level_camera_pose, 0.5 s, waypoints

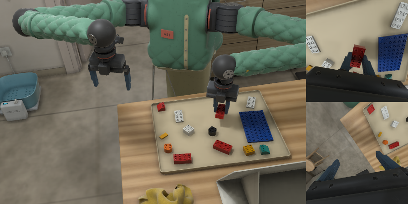R -207 804 958, 0 100 0, 97 0 -25, 110. L 186 998 998, -1 100 0, 94 1 -33, 31. Camera 1067, -5 68 73, 100 8 0
R448701490500600500597500475110 L547749500499600500594501467031

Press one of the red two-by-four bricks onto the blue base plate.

L573751498500600500600500501028
